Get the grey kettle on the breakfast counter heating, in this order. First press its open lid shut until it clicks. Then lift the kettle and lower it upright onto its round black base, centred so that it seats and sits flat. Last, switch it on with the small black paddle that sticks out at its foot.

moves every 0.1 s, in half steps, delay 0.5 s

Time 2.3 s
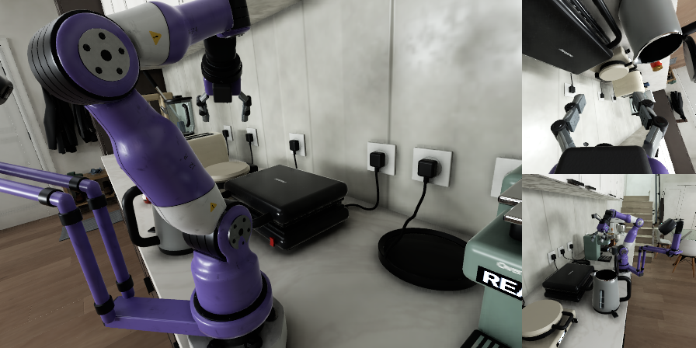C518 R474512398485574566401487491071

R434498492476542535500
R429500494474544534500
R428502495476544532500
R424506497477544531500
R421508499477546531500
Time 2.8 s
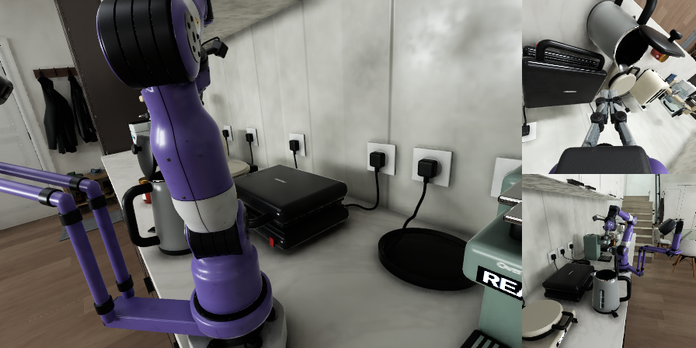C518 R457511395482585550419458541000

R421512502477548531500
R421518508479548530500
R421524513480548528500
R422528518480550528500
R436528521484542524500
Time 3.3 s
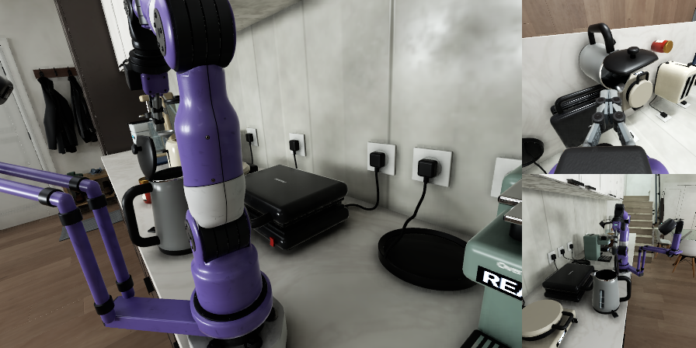C518 R438511393475589538460454579000

R456522518490528515500
R476514513494514508500
R491504506499506504500
hold
hold
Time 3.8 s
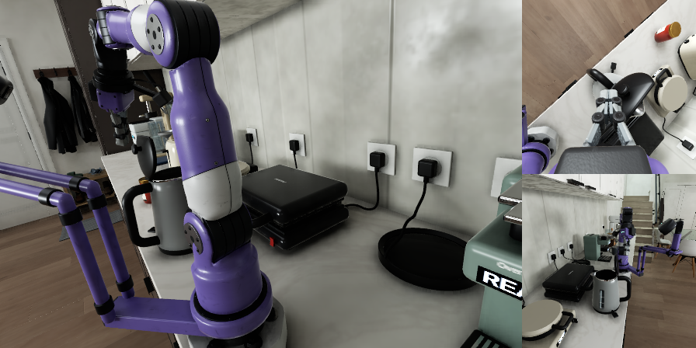C518 R416517396469589533513469594000

R503502503
R511504511500504500500
R525504523500510500500
R539502534500516500500
R549500544500522500500
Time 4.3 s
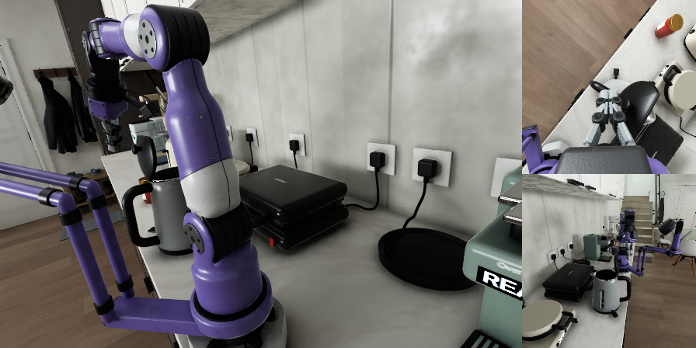C518 R412520398468589533525474593000

R556508551500524500500
R558518553501524499500
R552530547501522499500
R545540540501518499500
R534544529501514499500
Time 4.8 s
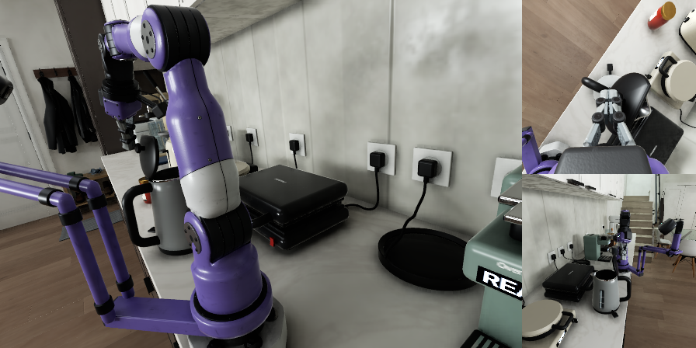C518 R417520403470589536531474591000

R521540519501510499500
R513532510
R507524504500502500500
R501512501
R501510501
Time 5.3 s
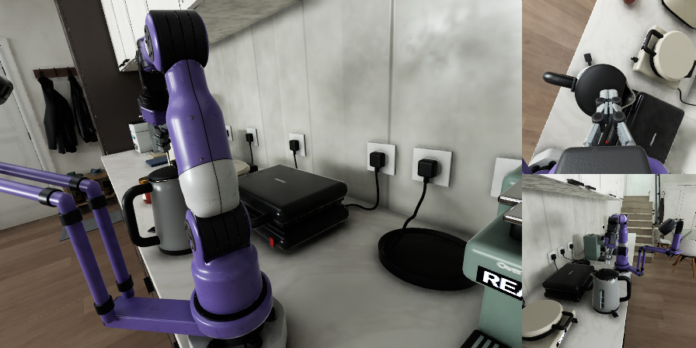C518 R432528417478588541551474582000

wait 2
R501498501
R500486500499504499540
R496484496496520504540
R492488491491538508540
R489494489489548511540
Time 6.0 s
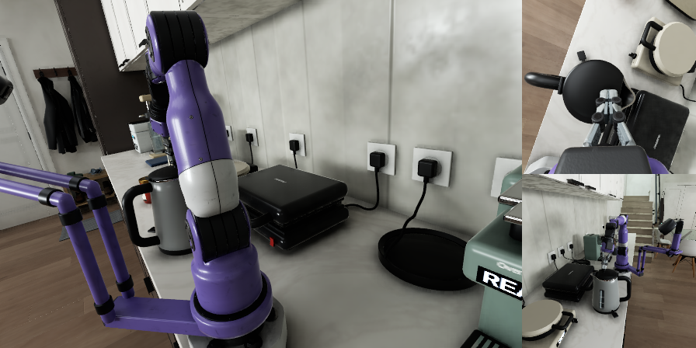C518 R435533419479588543553474580000

R486498486487554515540
R485502484487556515540
R483504483487556513525
R483506480487556513500
R483510480486556514500
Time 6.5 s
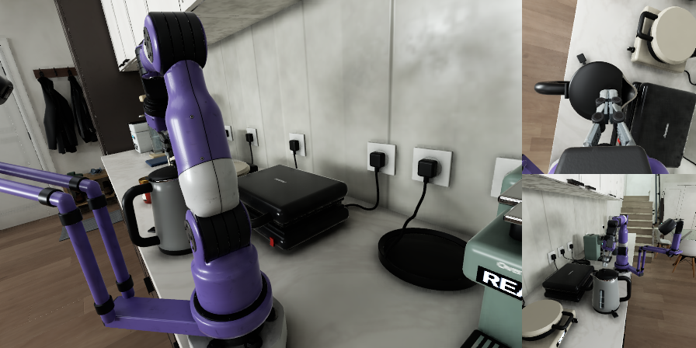C518 R434530418484589542566478572000

R482512481487556513500
R479512481487556513500
R479514481487556513500
R479516481487556510500
R479516481487556510500
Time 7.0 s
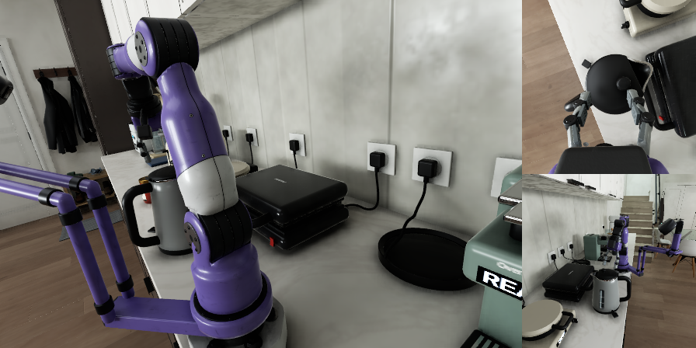C518 R429531413494593536597498523053

R478516483489556508500
R477518486489556508500
R477520486489554508500
R483514489491544506500
R487508493494530503500
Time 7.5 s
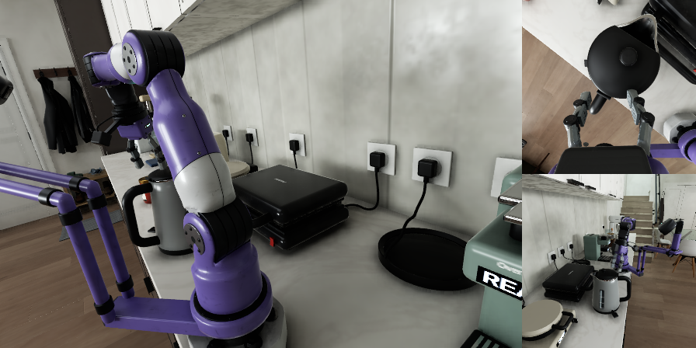C518 R424535408500596527596507473053

R493504499497514503500
hold
hold
hold
R501512501496500496500
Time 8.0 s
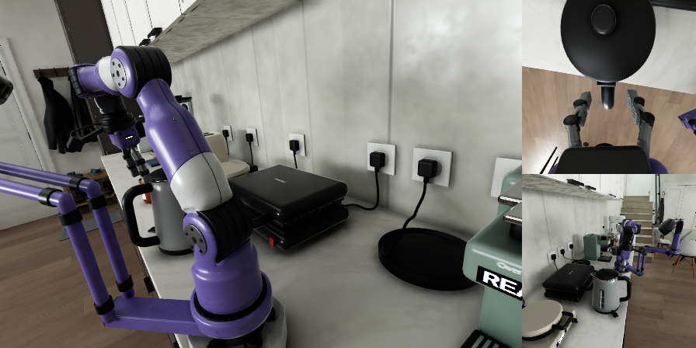C518 R418540403504599516570508429053

R504528501490500493500
R504546501486500489500
R504560504485500487500
R503560503489498491500
R501552501494500494500
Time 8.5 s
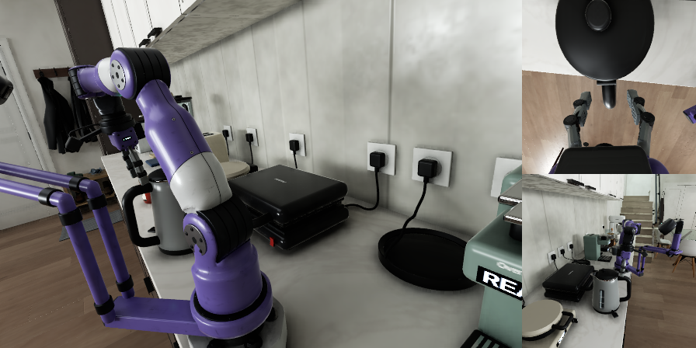C518 R418540403505599514565507424053

R501542501499500499500
R500534500
R499526499
R500518500
hold
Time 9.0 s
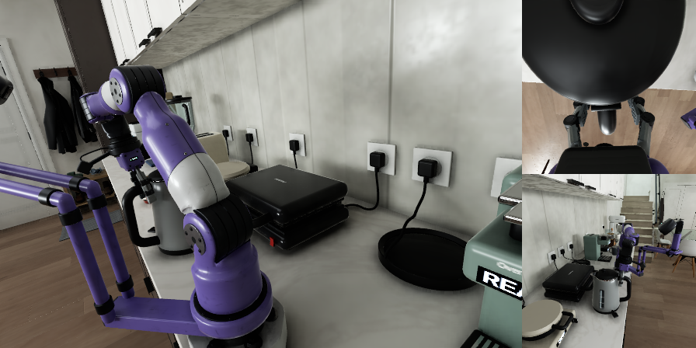C518 R419555404514599502565492424053

hold
hold
R500500500500500500460
R500500500500500500460
R500500500500500500460
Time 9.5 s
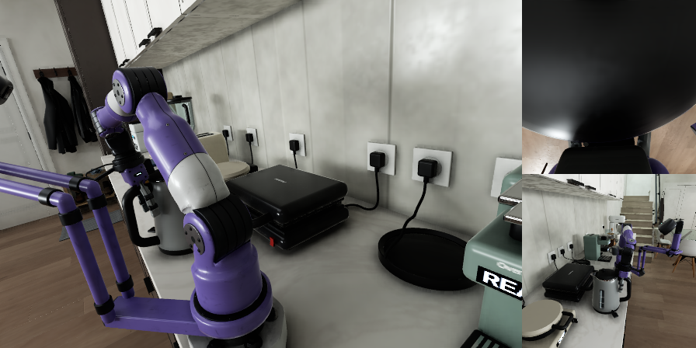C518 R419563404515599502565492425053

hold
hold
R500500500500500500460
R500500500500500500475
hold
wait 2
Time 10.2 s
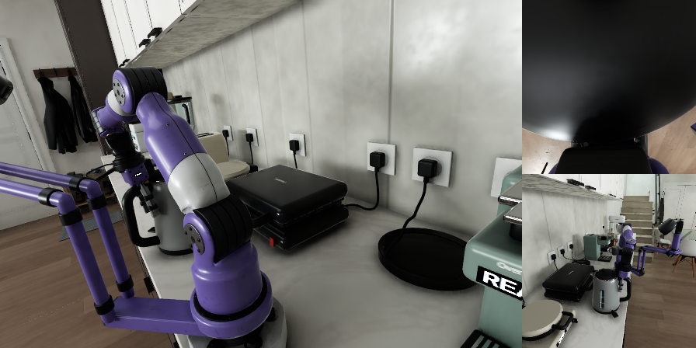C518 R419562404514599502565492425036

hold
hold
hold
hold
R501494499497496497500
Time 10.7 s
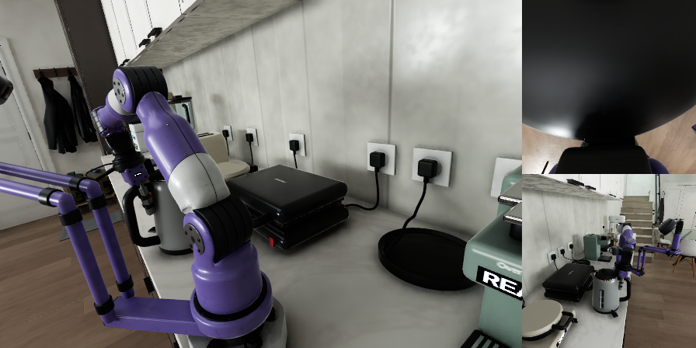C518 R418562404513599503565494425005

R500484497497490497500
R497470494500484500500
R497460494504480501500
R499456496506480497500
R499464496506484497500
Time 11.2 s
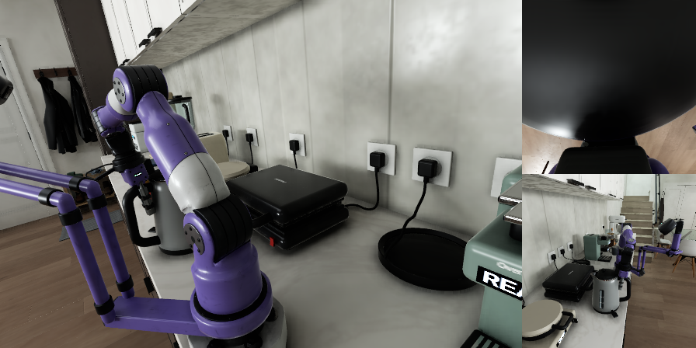C518 R418562404513599503566494425005

R499480496504490499500
hold
hold
hold
hold
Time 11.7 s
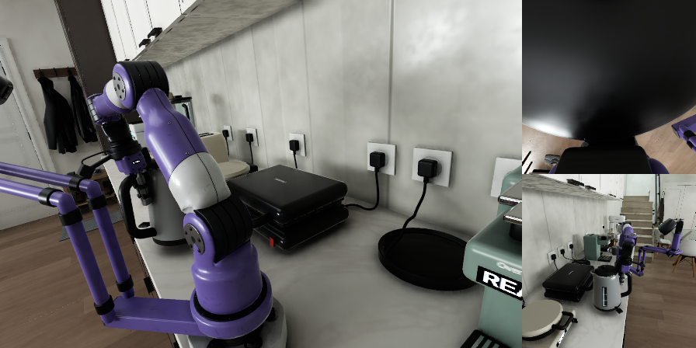C518 R418554403512599503577493437005

R501496499507500496500
R503490497509496497500
R503476494507484499500
R509462494506474500500
R514452492507468501500
